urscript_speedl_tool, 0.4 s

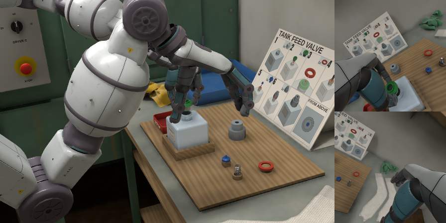R 57 408 855, 1 100 0, 98 -1 18, 119, tips 21 -13 152, 30 130 154, 6 130 155. L 15 559 1253, 0 100 -1, -94 -1 -33, 21, tips 22 -29 153, 22 -85 155, 9 -55 79. Base. Camera 732, -3 43 90, 100 7 0

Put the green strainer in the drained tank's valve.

speedl(in_tool([0.000, 0.000, 0.000, 0.00, 0.00, 0.00]), a=5) # right
rq_move(0) # right
set_thumb([0.000, 0.000, 0.000]) # right
set_index([0.000, 0.000, 0.000]) # right
set_middle([0.000, 0.000, 0.000]) # right
speedl(in_tool([-0.002, 0.000, 0.034, 0.00, 0.00, 0.00]), a=5) # left
rq_move(243) # left
set_thumb([0.000, 0.000, 0.000]) # left
set_index([0.000, 0.000, 0.000]) # left
set_middle([0.000, 0.000, 0.000]) # left
set_base([0.000, 0.000, 0.000])
